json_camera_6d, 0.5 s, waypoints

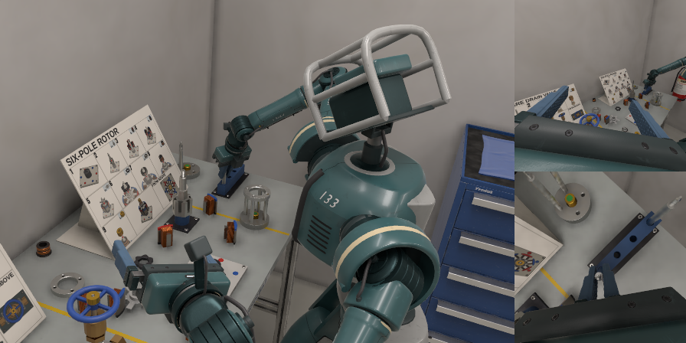R -106 7 1756, -30 64 70, 80 -23 55, 11. L -144 115 796, -49 -40 77, 82 8 56, 110. Base. Camera 948, 9 -87 -49
{"right": {"position": [-0.106, 0.007, 1.756], "rotation": [-0.521, -0.728, 0.444, 0.799, -0.233, 0.555], "gripper": 0.011}, "left": {"position": [-0.144, 0.115, 0.796], "rotation": [0.291, -0.911, -0.293, 0.822, 0.081, 0.564], "gripper": 0.110}, "base": [0.000, 0.000, 0.000]}

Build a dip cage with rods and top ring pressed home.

{"right": {"position": [-0.106, -0.045, 1.733], "rotation": [-0.535, -0.725, 0.434, 0.790, -0.246, 0.562], "gripper": 0.000}, "left": {"position": [-0.144, 0.115, 0.796], "rotation": [0.291, -0.911, -0.293, 0.822, 0.081, 0.564], "gripper": 0.110}, "base": [0.000, 0.000, 0.000]}
